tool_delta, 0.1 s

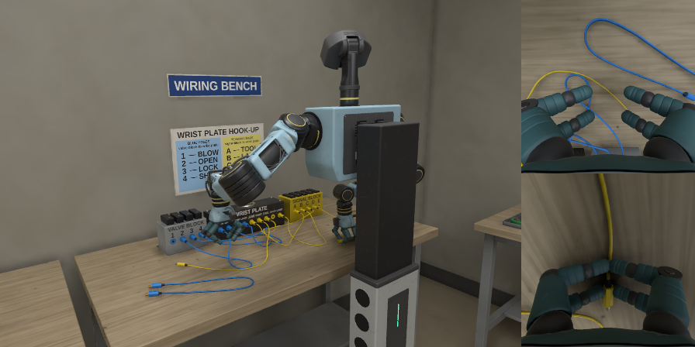R 342 581 1402, 8 100 3, 36 0 -93, 0, tips 19 -5 110, 19 8 110, -19 12 107, -19 -12 107. L -136 459 1135, 5 100 -7, -84 0 -54, 34, tips 19 25 110, 19 -25 110, -19 -25 109, -19 25 109. Base. Camera 574, -1 19 98, 100 3 0

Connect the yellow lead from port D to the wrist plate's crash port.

R500500501500500500500t500509492i500486488m500489493r500511493 L500500500500500500501t500501500i500499500m500499500r500501500 B500500500
